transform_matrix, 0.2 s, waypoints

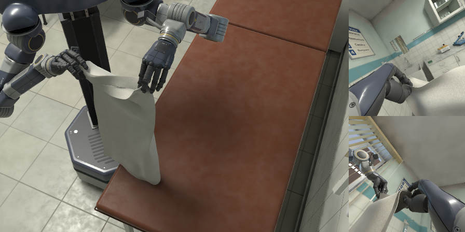R 405 -59 1209, 89 46 -4, 3 2 100, 0, tips 22 57 118, 21 73 125, 5 42 123, -12 53 121, -28 103 103. L 546 83 1245, 36 -49 -79, -64 49 -59, 4, tips 13 -37 123, 22 -49 125, 4 -63 124, -13 -49 122, -27 -49 109. Camera 1214 -85 2073, -53 21 -82, 36 93 0
right matrix: -0.463 0.033 0.886 0.405 0.886 0.017 0.463 -0.059 0.000 0.999 -0.037 1.209; gripper: 0.000; thumb: 0.022 0.057 0.118; index: 0.021 0.073 0.125; middle: 0.005 0.042 0.123; ring: -0.012 0.053 0.121; little: -0.028 0.103 0.103
left matrix: -0.676 -0.644 0.359 0.546 -0.723 0.486 -0.491 0.083 0.142 -0.591 -0.794 1.245; gripper: 0.004; thumb: 0.013 -0.037 0.123; index: 0.022 -0.049 0.125; middle: 0.004 -0.063 0.124; ring: -0.013 -0.049 0.122; little: -0.027 -0.049 0.109

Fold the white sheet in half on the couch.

right matrix: -0.505 0.063 0.861 0.388 0.863 0.043 0.503 -0.021 -0.005 0.997 -0.076 1.181; thumb: 0.017 0.056 0.119; index: 0.021 0.070 0.124; middle: 0.005 0.043 0.123
left matrix: -0.677 -0.664 0.319 0.529 -0.723 0.516 -0.459 0.121 0.141 -0.541 -0.829 1.217; gripper: 0.000; thumb: 0.016 -0.048 0.119; index: 0.020 -0.037 0.120; middle: 0.004 -0.064 0.124; ring: -0.013 -0.048 0.122; little: -0.028 -0.050 0.109
